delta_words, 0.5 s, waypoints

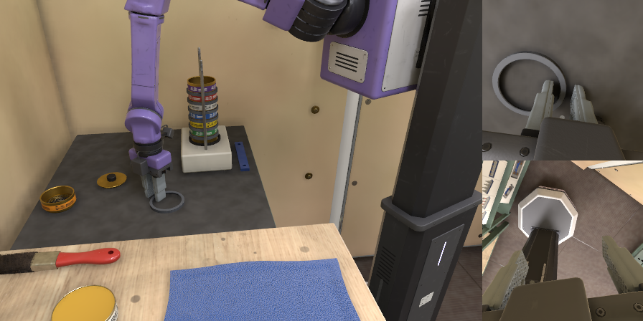R 312 213 1107, 0 100 0, 66 0 75, 94. L -221 544 797, 0 100 0, -85 0 53, 24. Base. Camera 1339, 0 49 87, 100 1 0

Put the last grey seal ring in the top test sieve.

R right 0 L up 15 away 5 close 18 B500500500
